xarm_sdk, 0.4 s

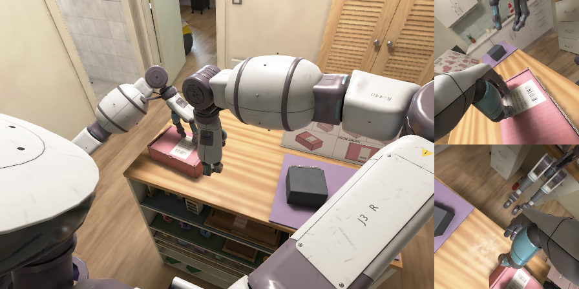R 580 -54 1099, 57 6 -82, -82 -9 -57, 49, tips 21 23 153, 30 93 155, 6 93 155. L 732 139 992, 0 -5 -100, 9 99 -5, 33, tips 21 -32 153, 30 -86 155, 6 -85 155. Base. Camera 78 -266 1649, 67 29 -68, 38 -93 -3
right.set_servo_cartesian([580.3, -54.1, 1099.4, -145.1, 0.1, -83.7])
right.set_gripper_position(352)
right.move_thumb(21.0, 23.3, 153.2)
right.move_index(29.9, 92.8, 154.7)
right.move_middle(5.6, 93.1, 154.6)
left.set_servo_cartesian([732.3, 139.1, 992.3, -177.1, 0.1, 174.7])
left.set_gripper_position(236)
left.move_thumb(21.3, -32.0, 153.0)
left.move_index(29.8, -85.6, 154.7)
left.move_middle(6.0, -85.3, 154.7)
base.move(0.0, 0.0, 0.0)

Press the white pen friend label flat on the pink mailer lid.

right.set_servo_cartesian([580.2, -53.7, 1099.6, -145.1, 0.1, -83.7])
right.set_gripper_position(356)
right.move_thumb(21.1, 23.0, 153.2)
left.set_servo_cartesian([732.1, 138.1, 978.7, -177.1, 0.4, 174.7])
left.set_gripper_position(250)
left.move_thumb(21.1, -30.7, 153.2)
left.move_index(29.8, -86.1, 154.7)
left.move_middle(6.1, -85.7, 154.8)
